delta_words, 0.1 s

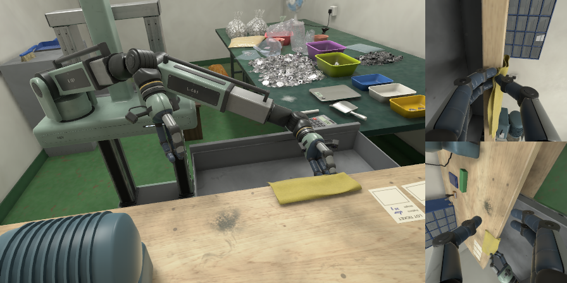R -116 353 495, 32 74 -59, -36 67 65, 50, tips 0 -34 146, 12 33 147, -12 33 147. L 280 477 523, 11 10 -99, 2 -99 -10, 0, tips 0 6 146, 12 -7 148, -12 -11 146. Camera 1369, -5 55 83, 100 9 0

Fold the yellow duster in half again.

R right 0 open 1t500500500i500500500m500500500 L near 1 open 1t500494497i500507497m500504499
